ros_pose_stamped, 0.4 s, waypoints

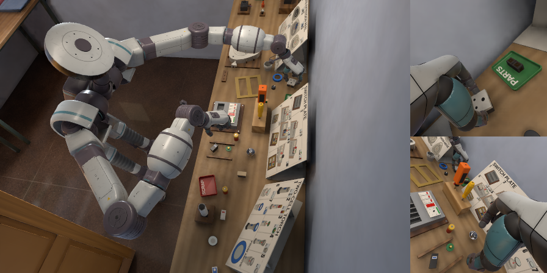R 642 -48 256, 0 0 -100, 84 55 0, 42, tips 21 15 153, 21 100 155, 8 54 93. L 976 471 42, 0 0 -100, -95 31 0, 22, tips 21 -28 153, 22 -87 154, 9 -54 87. Base. Camera 845 -699 1335, -21 48 -85, 97 20 -13
right_pose: {position: {x: 0.6422, y: -0.0476, z: 0.2555}, orientation: {x: -0.476, y: -0.880, z: -0.001, w: 0.002}}
right_gripper: {position: 0.0416}
right_thumb: {thumb_x: 0.0210, thumb_y: 0.0153, thumb_z: 0.1528}
right_index: {index_x: 0.0211, index_y: 0.1002, index_z: 0.1545}
right_middle: {middle_x: 0.0085, middle_y: 0.0544, middle_z: 0.0929}
left_pose: {position: {x: 0.9762, y: 0.4710, z: 0.0423}, orientation: {x: -0.589, y: 0.808, z: -0.002, w: 0.001}}
left_gripper: {position: 0.0222}
left_thumb: {thumb_x: 0.0212, thumb_y: -0.0279, thumb_z: 0.1525}
left_index: {index_x: 0.0224, index_y: -0.0867, index_z: 0.1543}
left_middle: {middle_x: 0.0087, middle_y: -0.0543, middle_z: 0.0867}
base: {forward: 0.0000, left: 0.0000, turn_left: 0.000}

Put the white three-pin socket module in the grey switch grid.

right_pose: {position: {x: 0.6418, y: -0.0477, z: 0.2558}, orientation: {x: -0.476, y: -0.880, z: -0.001, w: 0.002}}
right_gripper: {position: 0.0421}
right_index: {index_x: 0.0218, index_y: 0.1006, index_z: 0.1541}
right_middle: {middle_x: 0.0084, middle_y: 0.0544, middle_z: 0.0930}
left_pose: {position: {x: 0.9772, y: 0.4707, z: 0.0799}, orientation: {x: -0.589, y: 0.808, z: -0.002, w: 0.001}}
left_gripper: {position: 0.0073}
left_thumb: {thumb_x: 0.0231, thumb_y: -0.0498, thumb_z: 0.1475}
left_index: {index_x: 0.0253, index_y: -0.0652, index_z: 0.1490}
left_middle: {middle_x: 0.0087, middle_y: -0.0543, middle_z: 0.0808}
